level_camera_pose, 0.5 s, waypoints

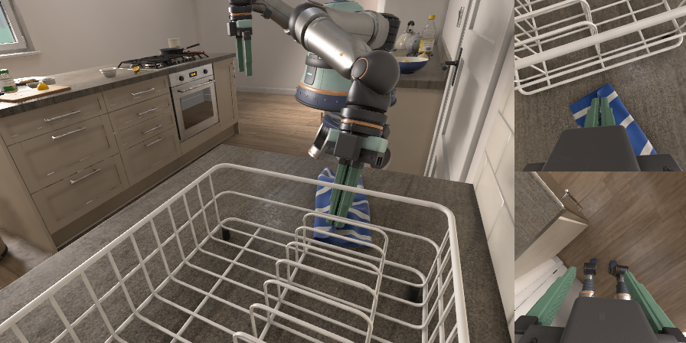R -46 144 952, 0 100 0, -30 0 95, 80. L 113 294 381, -26 91 -31, -76 1 64, 2. Camera 1236, -3 47 88, 100 5 0
R488536488500600500470500595080 L528574345474591469424501564002

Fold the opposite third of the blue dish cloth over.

L534573341482591464411501546005
